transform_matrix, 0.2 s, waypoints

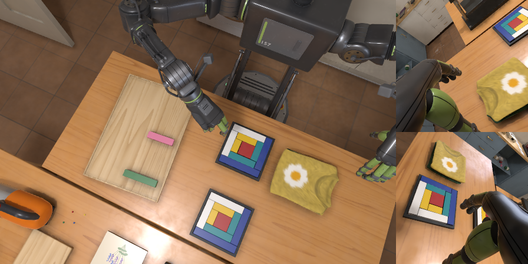R 439 -108 193, 1 2 -100, 29 96 2, 91, tips 15 -6 124, 24 100 125, 6 100 125, -10 40 66, -22 39 60. L 384 328 292, 0 0 -100, -100 0 0, 96, tips 15 12 123, 21 -106 124, 4 -106 125, -13 -107 122, -28 -104 102. Base. Camera 692 -32 1014, -24 -12 -96, -41 91 -1
right matrix: -0.958 0.285 0.005 0.439 0.285 0.958 0.017 -0.108 0.000 0.017 -1.000 0.193; gripper: 0.091; thumb: 0.015 -0.006 0.124; index: 0.024 0.100 0.125; middle: 0.006 0.100 0.125; ring: -0.010 0.040 0.066; little: -0.022 0.039 0.060
left matrix: 0.001 -1.000 -0.001 0.384 -1.000 -0.001 -0.002 0.328 0.002 0.001 -1.000 0.292; gripper: 0.096; thumb: 0.015 0.012 0.123; index: 0.021 -0.106 0.124; middle: 0.004 -0.106 0.125; ring: -0.013 -0.107 0.122; little: -0.028 -0.104 0.102
base: 0.000 0.000 0.000

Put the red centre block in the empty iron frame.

right matrix: -0.940 0.342 0.000 0.440 0.342 0.940 0.003 -0.142 0.001 0.003 -1.000 0.202; gripper: 0.096; thumb: 0.015 -0.010 0.123; index: 0.024 0.104 0.125; middle: 0.006 0.105 0.125; little: -0.021 0.039 0.060
left matrix: 0.001 -1.000 -0.001 0.384 -1.000 -0.001 -0.001 0.329 0.001 0.001 -1.000 0.291
